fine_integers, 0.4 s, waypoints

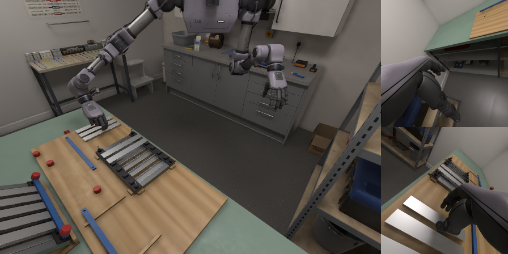R 364 -579 56, 0 0 -100, 71 70 0, 34, tips 15 22 124, 23 71 125, 5 71 125, -11 40 66, -27 38 59. L 410 260 214, 0 0 -100, -100 0 0, 96, tips 15 12 123, 26 -105 124, 5 -106 125, -16 -106 122, -40 -102 103. Base. Camera 1172 -173 634, -80 6 -60, 6 100 2
36420,-57904,5552,-12097,-28943,27,3383,1452,2230,12443,2263,7097,12538,500,7128,12506,-1132,4023,6587,-2708,3777,5948,41003,26011,21367,-22215,22214,-2,9600,1502,1198,12309,2592,-10543,12443,500,-10620,12530,-1612,-10634,12168,-3973,-10203,10318,0,0,0

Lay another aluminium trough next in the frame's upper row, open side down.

36616,-58069,2792,-12134,-29012,-39,3377,1445,2160,12443,2254,7102,12535,500,7133,12503,-1134,4023,6597,-2726,3725,5869,40982,26013,21358,-22216,22212,-2,9600,1500,1195,12310,2592,-10540,12445,500,-10616,12531,-1612,-10633,12168,-3972,-10201,10319,27,-7,1
